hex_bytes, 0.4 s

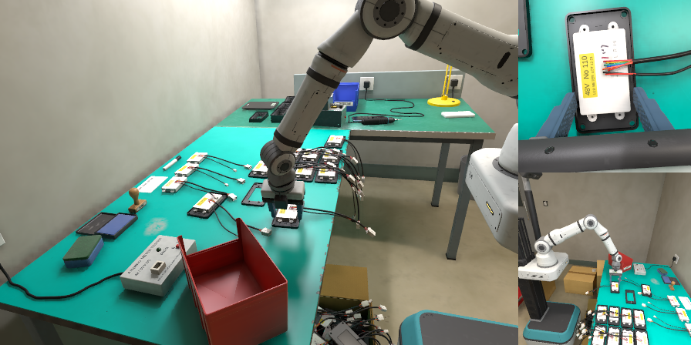R 40 518 792, 8 94 33, 97 0 -26, 66. Camera 541, -3 43 90, 100 8 0

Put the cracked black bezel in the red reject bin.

8D77D969378C767968662
